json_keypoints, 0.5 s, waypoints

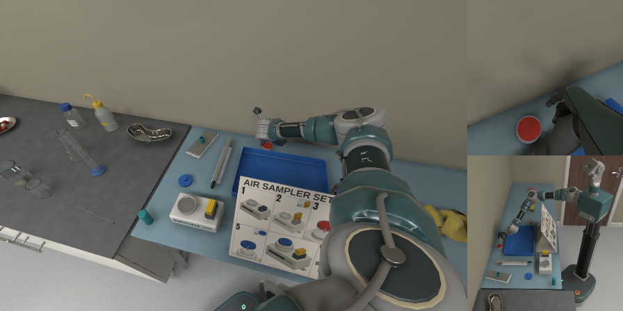R 567 -542 888, 37 -6 -93, -14 -99 0, 54, tips 15 -1 124, 15 94 125, 7 44 74, -10 40 66, -21 39 60. Base. Camera 119 -48 1533, 55 -34 -76, -53 -85 0
{"arm": {"points": [523.1, -534.9, 999.4, 572.7, -504.8, 888.0, 562.0, -578.4, 888.2], "thumb": [14.6, -0.7, 124.1], "index": [15.2, 93.8, 125.2], "middle": [6.6, 43.6, 74.1], "ring": [-10.0, 40.4, 66.1], "little": [-21.4, 38.6, 59.8]}, "base": [0.0, 0.0, 0.000]}

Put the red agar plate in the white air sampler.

{"arm": {"points": [535.8, -539.1, 973.7, 585.6, -511.1, 862.5, 575.5, -580.3, 862.6], "thumb": [14.9, 3.1, 123.9], "index": [15.2, 91.4, 125.2], "middle": [5.6, 43.6, 74.1], "ring": [-10.0, 39.4, 66.1], "little": [-21.4, 39.6, 59.3]}, "base": [-0.1, 0.0, 0.000]}
